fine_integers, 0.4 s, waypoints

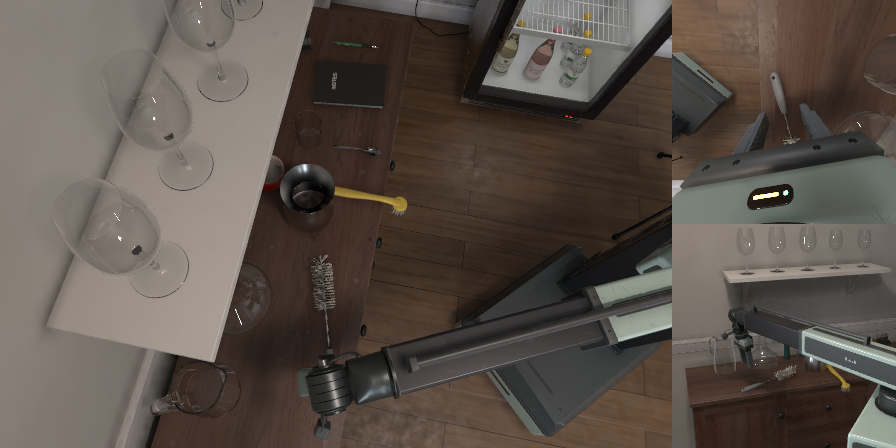R 824 -318 141, -8 -14 -99, 88 -47 0, 55. Camera 864 -255 1222, -21 -29 -93, -83 56 1
82408,-31831,14069,26216,15650,-2162,5512

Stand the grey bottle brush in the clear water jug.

82444,-31814,4298,26173,15623,-2280,5512
